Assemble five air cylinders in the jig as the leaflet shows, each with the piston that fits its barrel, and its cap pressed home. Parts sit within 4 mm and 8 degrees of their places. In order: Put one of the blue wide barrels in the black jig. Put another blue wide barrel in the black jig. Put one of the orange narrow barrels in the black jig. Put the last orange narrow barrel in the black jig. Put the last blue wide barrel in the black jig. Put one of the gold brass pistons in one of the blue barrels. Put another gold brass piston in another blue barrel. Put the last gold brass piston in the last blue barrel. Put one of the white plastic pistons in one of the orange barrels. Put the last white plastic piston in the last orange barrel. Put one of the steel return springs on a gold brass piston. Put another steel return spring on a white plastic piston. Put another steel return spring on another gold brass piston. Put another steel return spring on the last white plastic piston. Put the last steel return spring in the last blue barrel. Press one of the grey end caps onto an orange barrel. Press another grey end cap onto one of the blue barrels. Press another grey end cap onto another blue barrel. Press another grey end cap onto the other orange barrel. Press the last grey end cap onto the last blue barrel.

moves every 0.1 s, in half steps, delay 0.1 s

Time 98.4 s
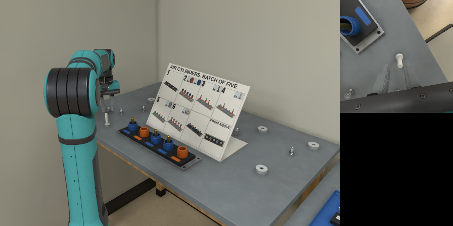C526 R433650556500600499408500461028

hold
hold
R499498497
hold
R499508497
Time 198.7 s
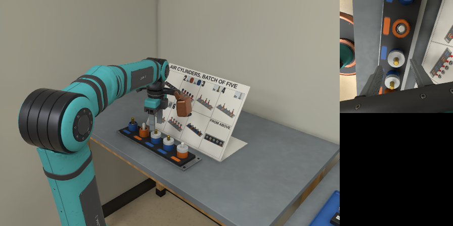C526 R489646516500600500538500593056

hold
hold
hold
B498505500
B495512500
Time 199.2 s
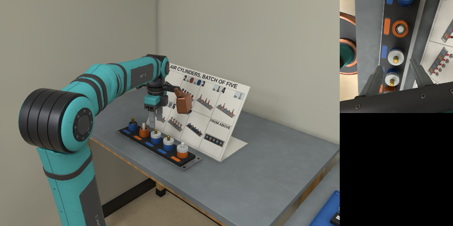C526 R489644517500600500538500593056

B491522500
B488531500
B484539500
B481547500
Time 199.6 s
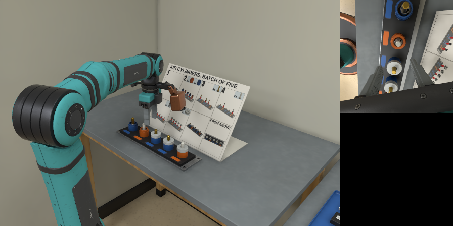C526 R482644524499600500538500593056

R497498499 B478554501
B476560501
B474564501
B473567500
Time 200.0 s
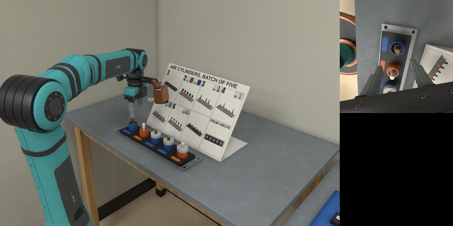C526 R465644540500600500538500593056

B472570500
B472571500
B472570501
B472568501
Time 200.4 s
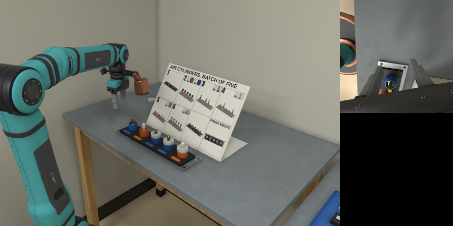C526 R444644562500600500538500593056

B473566500
B475562500
B478556500
B481549501
